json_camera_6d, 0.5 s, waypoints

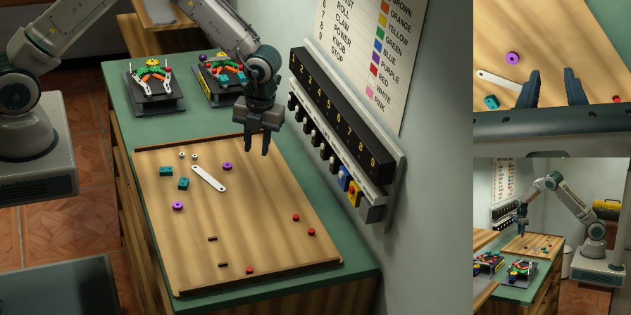R 47 -23 1593, -4 79 61, 94 23 -25, 31. Base. Camera 1038, 3 -80 -60
{"arm": {"position": [0.047, -0.023, 1.593], "rotation": [0.336, -0.560, 0.757, 0.941, 0.232, -0.245], "gripper": 0.031}, "base": [0.000, 0.000, 0.000]}

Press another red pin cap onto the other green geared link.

{"arm": {"position": [0.135, 0.100, 1.502], "rotation": [0.337, -0.560, 0.757, 0.941, 0.229, -0.249], "gripper": 0.031}, "base": [0.000, 0.000, 0.000]}
